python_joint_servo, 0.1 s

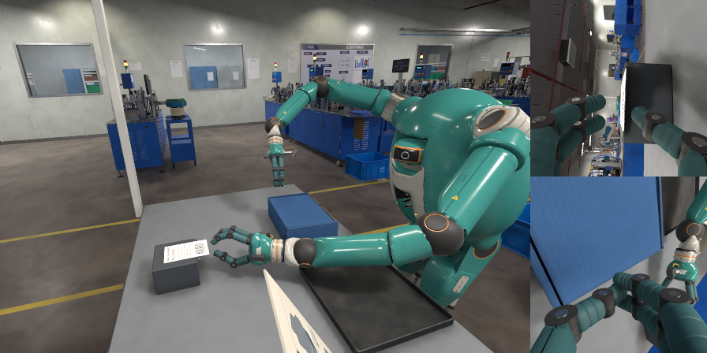R joints 115 56 -118 83 -18 42 101, 558 -82 952, 3 64 -77, 4 77 64, 0, tips 0 0 143, 12 3 146, -12 3 146. L joints 58 36 -52 59 -81 -21 143, 765 188 882, 96 -27 0, 0 0 -100, 26, tips 0 22 146, 12 -21 147, -12 -21 146. Torso joints 460. Base. Camera 695 844 1304, -9 -94 -33, -99 11 -3
right.servo_j([2.016, 0.975, -2.053, 1.449, -0.307, 0.726, 1.767])
right.gripper.move(0.000)
right.move_thumb(0.000, 0.000, 0.143)
right.move_index(0.012, 0.003, 0.146)
right.move_middle(-0.012, 0.003, 0.146)
left.servo_j([1.013, 0.636, -0.910, 1.022, -1.418, -0.369, 2.488])
left.gripper.move(0.026)
left.move_thumb(0.000, 0.022, 0.146)
left.move_index(0.012, -0.021, 0.147)
left.move_middle(-0.012, -0.021, 0.146)
torso.move(0.460)
base.move(0.000, 0.000, 0.000)

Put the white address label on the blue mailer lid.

right.move_thumb(0.000, 0.004, 0.141)
right.move_index(0.012, -0.003, 0.143)
right.move_middle(-0.012, -0.003, 0.143)
left.servo_j([1.034, 0.617, -0.928, 0.971, -1.467, -0.372, 2.553])
left.move_middle(-0.012, -0.021, 0.147)
